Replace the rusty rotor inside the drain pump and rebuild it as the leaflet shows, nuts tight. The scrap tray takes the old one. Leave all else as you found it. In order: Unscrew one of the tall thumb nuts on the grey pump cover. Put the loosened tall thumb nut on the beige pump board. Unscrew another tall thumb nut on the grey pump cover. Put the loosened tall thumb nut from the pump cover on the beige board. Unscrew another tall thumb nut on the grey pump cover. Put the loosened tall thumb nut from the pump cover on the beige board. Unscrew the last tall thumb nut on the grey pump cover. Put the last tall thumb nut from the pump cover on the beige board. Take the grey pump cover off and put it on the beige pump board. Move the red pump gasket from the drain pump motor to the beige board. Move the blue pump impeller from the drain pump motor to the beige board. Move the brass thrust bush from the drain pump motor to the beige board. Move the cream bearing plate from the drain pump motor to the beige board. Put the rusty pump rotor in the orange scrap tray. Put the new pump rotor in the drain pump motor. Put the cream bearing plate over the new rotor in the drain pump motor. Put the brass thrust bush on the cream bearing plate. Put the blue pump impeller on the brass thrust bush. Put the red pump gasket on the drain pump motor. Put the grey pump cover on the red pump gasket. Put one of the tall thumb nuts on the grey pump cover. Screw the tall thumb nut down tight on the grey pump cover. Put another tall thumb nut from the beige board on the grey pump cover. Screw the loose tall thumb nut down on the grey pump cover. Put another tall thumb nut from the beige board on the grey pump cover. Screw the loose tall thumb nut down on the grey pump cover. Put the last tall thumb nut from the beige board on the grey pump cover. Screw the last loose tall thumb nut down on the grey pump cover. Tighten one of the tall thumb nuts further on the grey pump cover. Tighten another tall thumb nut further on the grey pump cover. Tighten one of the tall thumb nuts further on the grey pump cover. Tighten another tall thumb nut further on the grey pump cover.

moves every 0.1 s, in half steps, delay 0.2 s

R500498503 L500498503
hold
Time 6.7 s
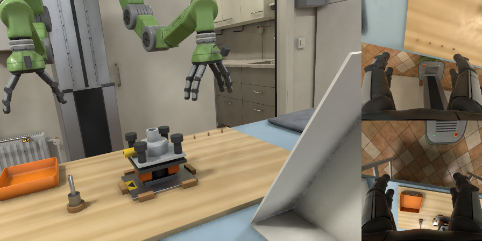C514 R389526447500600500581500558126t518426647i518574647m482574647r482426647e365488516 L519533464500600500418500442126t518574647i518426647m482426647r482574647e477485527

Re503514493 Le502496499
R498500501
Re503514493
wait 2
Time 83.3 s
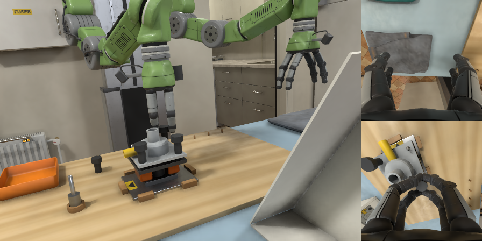C514 R485539398500600500471500596000t519498645i518506646m482505645r482496646e441493458 L590530459500600500408500460126t518574647i518426647m482426647r482574647e534487508

R498498501499386498500
R498500501500386500500
R498498501500384500500
R498498501500384500500
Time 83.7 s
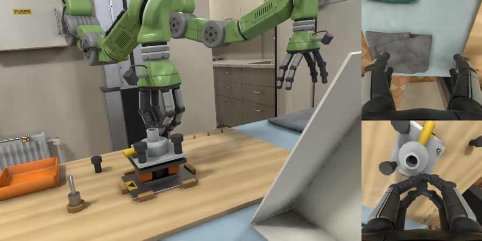C514 R485539398500600500408500540000t519498645i518506646m482505645r482496646e440490459 L590530459500600500408500460126t518574647i518426647m482426647r482574647e534487508

R498498501499386498500
R498498501499386498500
R498498501500386500500
R498498501500400500500
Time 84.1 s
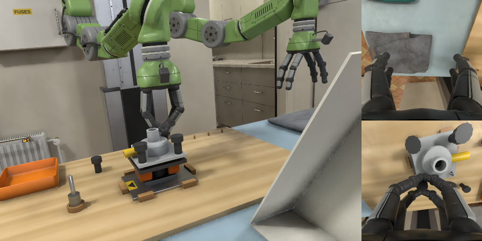C514 R485539398500600500411500455000t519498645i518506646m482505645r482496646e440487460 L591531459500600500408500460126t518574647i518426647m482426647r482574647e534487508

R498498501500444500500
hold
R498498501500498500500t499529479i500458466m500460468r500541466
Rt499524484i500464475m500466477r500535475
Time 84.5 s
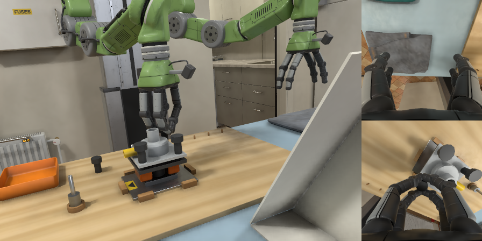C514 R485539398500600500450500413000t519498645i518506646m482505645r482496646e440485460 L591531459500600500408500460126t518574647i518426647m482426647r482574647e534487508

Rm500467477
R498498501499502498500t500523486i500466477m500468479r500533477
R498498501499510498500t500514491i500477486m500479487r500522486
R498496501500528500500t500499498i500495496m500497497r500503496
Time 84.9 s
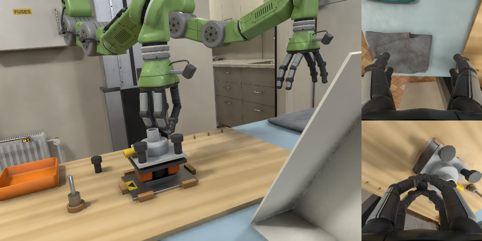C514 R485539398500600500450500413000t519497646i518506646m482505645r482495646e440485460 L591531459500600500408500460126t518574647i518426647m482426647r482574647e534487508

R498494501500568500500t500490501i500506500m500508501r500492500
R498490501500602500500i500507501r500492501
R498488501500614500500
R498490501500616500500
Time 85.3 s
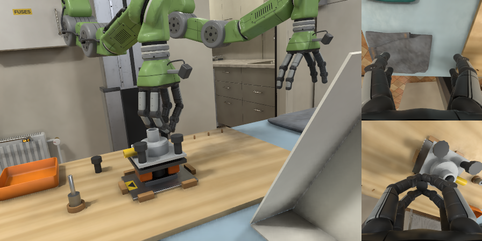C514 R485538397500600500416500446004t519489646i518510646m482510646r482490646e440486460 L591531459500600500408500460126t518574647i518426647m482426647r482574647e534487508

R497496502500616500500
R497498502500618500500
R498498501500618500500
R498500501500616500500
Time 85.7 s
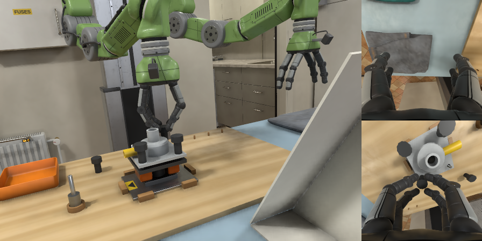C514 R485537398500600500402500521010t519487647i518513647m482513646r482487647e441490459 L591531459500600500408500460126t518574647i518426647m482426647r482574647e534487508

R498500501500616500500
R497500502500616500500
R498498501500616500500
R498498501500616500500
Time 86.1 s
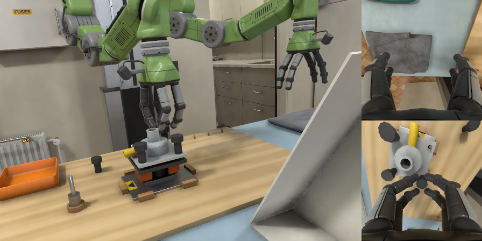C514 R485537398500600500455500589010t519487647i518513647m482513646r482487647e441493458 L591531459500600500408500460126t518574647i518426647m482426647r482574647e534487508

R498500501500618500500
R498500501500618500500
R498498501500616500500
R497498502500616500500
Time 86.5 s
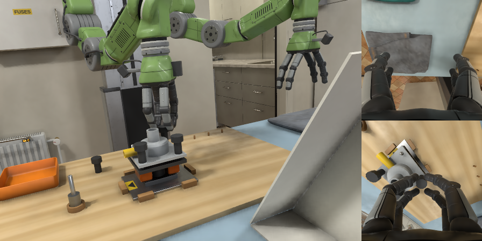C514 R485537398500600500541501591010t519487647i518513647m482513646r482487647e442497458 L591531459500600500408500460126t518574647i518426647m482426647r482574647e534487508

R497498502500618500500
R497498502500618500500
R498498501500616500500
R498498501500616500500
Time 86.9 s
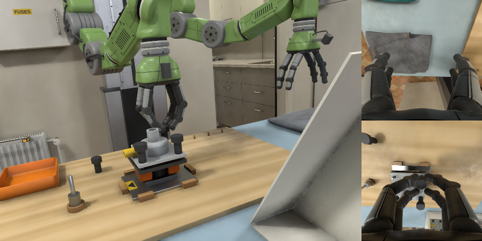C514 R485537398499600500597501525010t519487647i518513647m482513646r482487647e442499457 L591531459500600500408500460126t518574647i518426647m482426647r482574647e534487508

R498498501499616498500
R498500501499616498500
R496504501500618500500
R497508502502618499500
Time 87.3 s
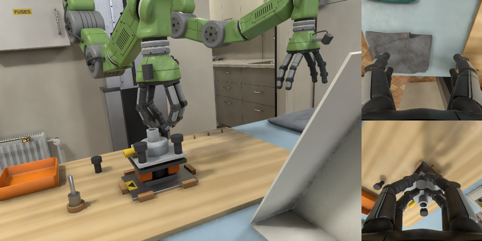C514 R486537398500600500581500441010t519487647i518513647m482513646r482487647e443502456 L591531459500600500408500460126t518574647i518426647m482426647r482574647e534487508

R498508501500616500500
R498506501500600500500
R497504502499558498500
Re498486504
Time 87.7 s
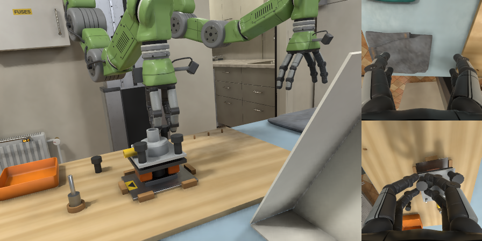C514 R486539398500600500506500400010t519487647i518513647m482512646r482487647e443504456 L591531459500600500408500460126t518574647i518426647m482426647r482574647e534487508

R497498502500502500500
hold
hold
hold
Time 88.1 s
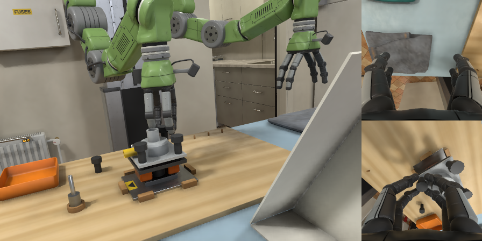C514 R486539398500600500489500401010t519487647i518513647m482513646r482487647e443504456 L591530459500600500408500460126t518574647i518426647m482426647r482574647e534487508

Rt500501500i500499500r500501500
Rt500505500i500495500m500496500r500505500
hold
Rt500505500i500495500m500496500r500505500
Rt500505500i500494500m500496500r500506500
R498498501500484500500m500495500
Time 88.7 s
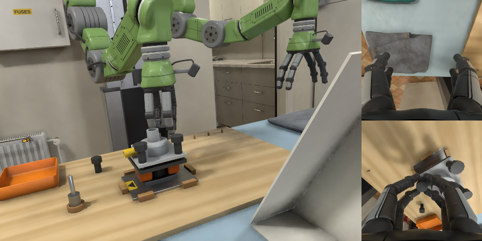C514 R486539398500600500490500401001t519492647i518509647m482510646r482491647e443504456 L591531459500600500408500460126t518574647i518426647m482426647r482574647e534487508

R498498501500462500500t500502499i500497499m500498499r500503499
R498498501500434500500t500513494i500482491m500483492r500518491
R498498501500406500500t500524485i500466477m500467479r500534477
R498498501500390500500t500534475i500454460m500456463r500546460
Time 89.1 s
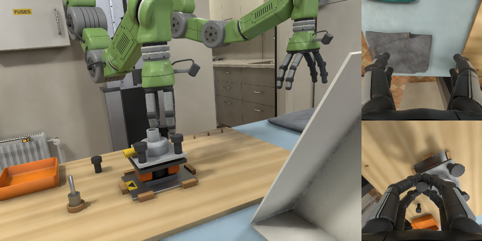C514 R486539398500600500510500401000t519494647i518507647m482507646r482493647e443504456 L590530459500600500408500460126t518574647i518426647m482426647r482574647e534487508

R498498501500384500500t500534474i500453459m500457462r500546459
R498496501500386500500i500454459
R498496501500386500500t499532476m500458464
R498498501500386500500
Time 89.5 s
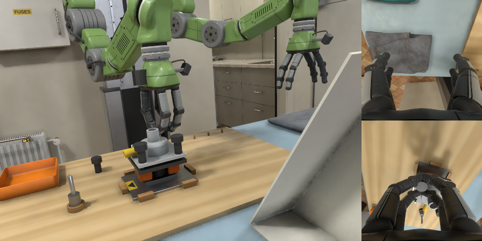C514 R485539398499600500586501449000t519497645i518506646m482503644r482495646e442503456 L591531459500600500408500460126t518574647i518426647m482426647r482574647e534487508

R498498501500386500500
R497498502500386500500
R498498501500384500500t500532476
R498498501500384500500
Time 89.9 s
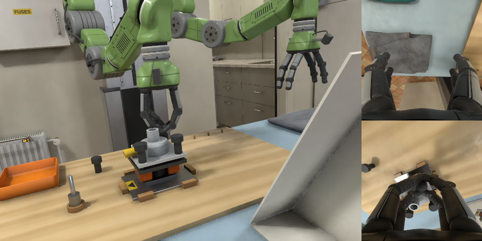C514 R485539398499600500597501522000t519497645i518506646m482503645r482495646e442501457 L591530459500600500408500460126t518574647i518426647m482426647r482574647e534487508

R498498501500386500500
R498498501500386500500
R498498501500386500500
R498498501500386500500
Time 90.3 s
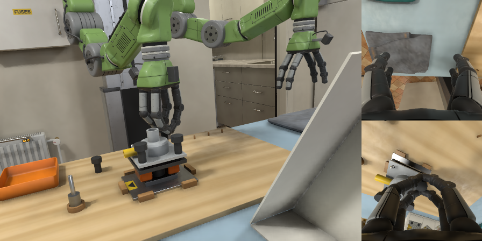C514 R485539398500600500545500589000t519497645i518506646m482504645r482495646e442498458 L591531459500600500408500460126t518574647i518426647m482426647r482574647e534487508

R500498503500386500500
R498498501500386500500
R498498501500386500500
R498498501500384500500
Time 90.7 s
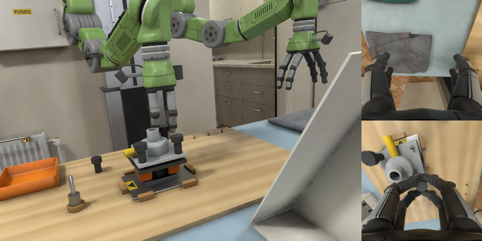C514 R485539398500600500451500587000t519497645i518506646m482504645r482495646e441496458 L590530459500600500408500460126t518574647i518426647m482426647r482574647e534487508

R498498501499386498500
R498498501499386498500
R498498501500386500500
R498498501500386500500
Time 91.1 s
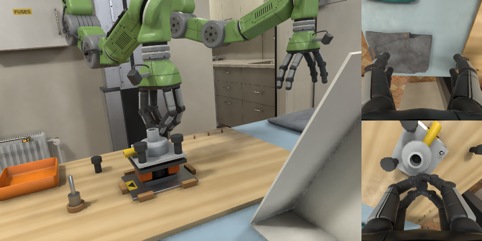C514 R485539398500600500404500529000t519497645i518506646m482504645r482495646e441493459 L591531459500600500408500460126t518574647i518426647m482426647r482574647e534487508

R498498501500386500500
R498498501500386500500
R498498501500386500500
R498498501500420500500
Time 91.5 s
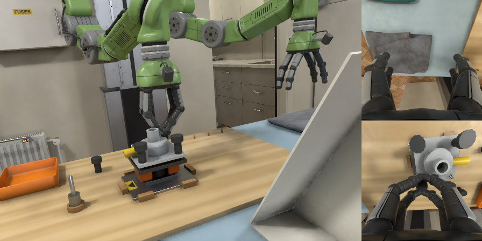C514 R485539398500600500416500446000t519497645i518506646m482504645r482495646e440489459 L590531459500600500408500460126t518574647i518426647m482426647r482574647e534487508

R498498501500466500500
Rt499529479i500457465m500462469r500543465
Rt499524485i500463474m500468478r500536474
Rt500523485m500469478
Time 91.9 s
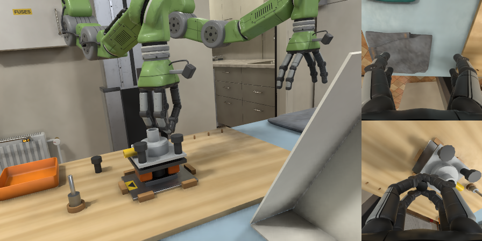C514 R485539398500600500451500413000t519497645i518506646m482504645r482495646e440487460 L590530459500600500408500460126t518574647i518426647m482426647r482574647e534487508

R498498501500506500500t500519489i500469480m500473483r500531480
R498498501500514500500t500506495i500485491m500489493r500514491
R498494501500548500500t500493501i500503499m500505501r500497499
R498490501499588498500t500491501i500507500m500509502r500492500
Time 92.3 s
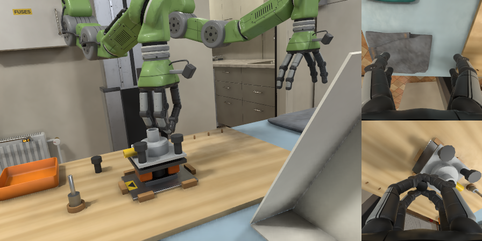C514 R485539398500600500448500415000t519496646i518506647m482504645r482495646e440488459 L591530459500600500408500460126t518574647i518426647m482426647r482574647e534487508

R498488501499610498500
R498488501500616500500i500506501r500494501
R497494502500618500500
R497498502500618500500m500501500r500499500
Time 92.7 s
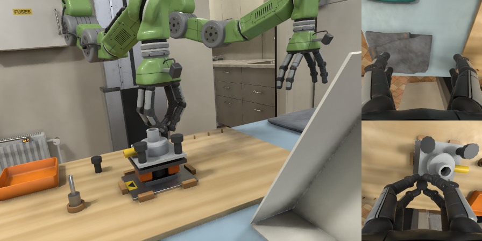C514 R485537397500600500403500477009t519487647i518512646m482512647r482488646e441490459 L591531459500600500408500460126t518574647i518426647m482426647r482574647e534487508

R498498501500616500500
R498498501500616500500
R498500501500616500500
R497500502500616500500
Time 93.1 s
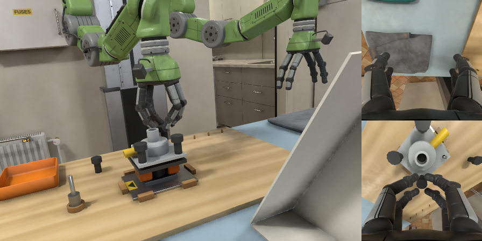C514 R485536397500600500415500552010t519487647i518513647m482513647r482487646e441493458 L591531459500600500408500460126t518574647i518426647m482426647r482574647e534487508

R497498502500616500500
R498498501500618500500
R498498501500618500500
R498500501500616500500
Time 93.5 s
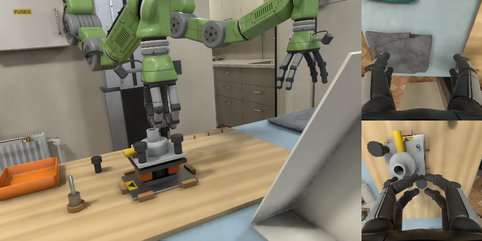C514 R485536398500600500487500599011t519487647i518513647m482513647r482487646e442496458 L591531459500600500408500460126t518574647i518426647m482426647r482574647e534487508

R498500501500616500500
R497500502500616500500e501506494
R497498502500616500500e500500497
R497498502500616500500e500498497
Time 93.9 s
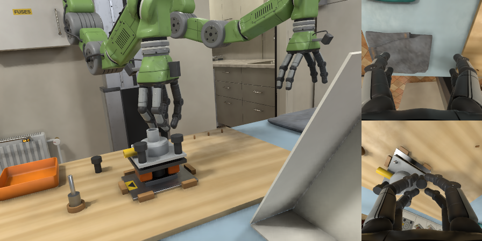C514 R485537398499600500569501572011t519487647i518513647m482513647r482487646e442499457 L591531459500600500408500460126t518574647i518426647m482426647r482574647e534487508

R498498501499616498500
R498498501499616498500
R498498501500616500500
R498500501502616499500
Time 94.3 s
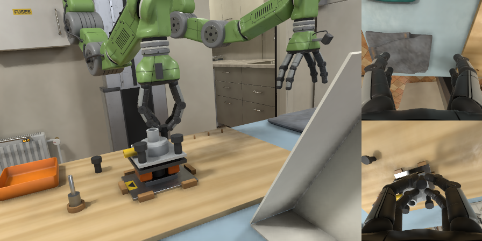C514 R485536398500600500598500481011t519487647i518513647m482513647r482487646e442500457 L591531459500600500408500460126t518574647i518426647m482426647r482574647e534487508

R498502501500616500500
R496506501500618500500
R497508502500618500500
R497508502500616500500
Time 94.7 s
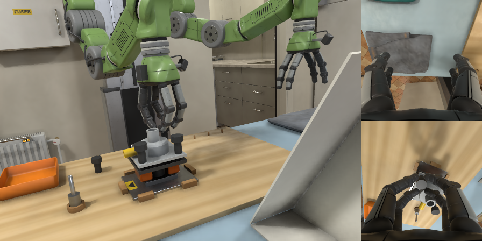C514 R486537398499600500557501418011t519487647i518513647m482513647r482487646e443502456 L591531459500600500408500460126t518574647i518426647m482426647r482574647e534487508

R496504501500582500500
R497500500499534498500
hold
hold
